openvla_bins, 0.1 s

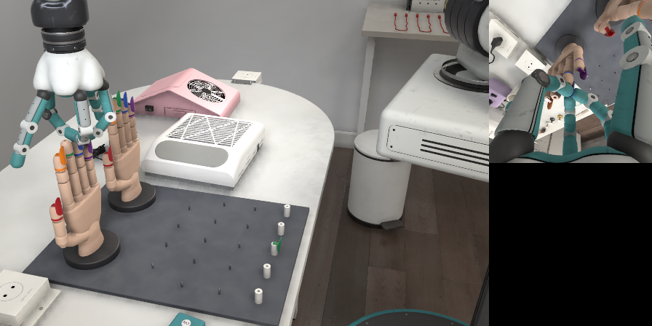R -264 -35 804, -1 89 45, 93 18 -33, 0, tips 0 -8 133, 98 -31 140, 7 6 133, -5 5 132, -99 -32 140. Camera 598, -1 -87 -50

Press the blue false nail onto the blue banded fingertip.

128 128 128 128 128 128 3 128 128 128 128 128 128 128 128 128 127 129 128 128 128 128
